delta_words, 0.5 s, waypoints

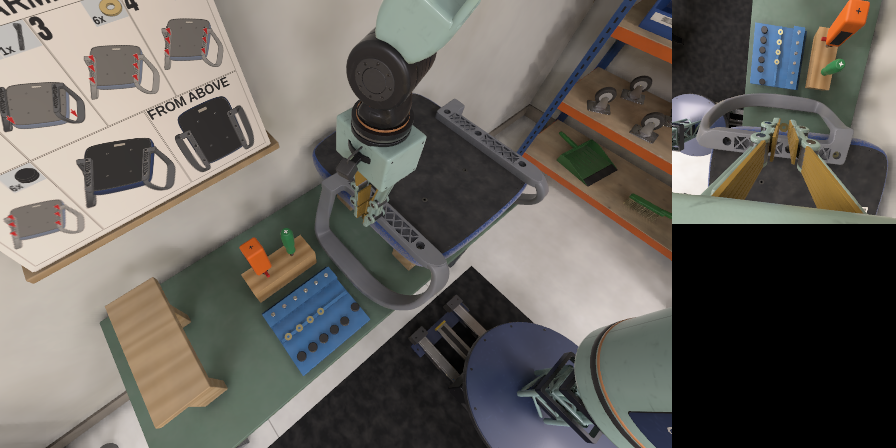R 60 567 358, -2 100 0, -62 -1 78, 17. Base. Camera 841, -1 87 50, 100 1 0

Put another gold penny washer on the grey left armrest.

R right 32 down 20 away 52 tipright 1 close 5 B500500500
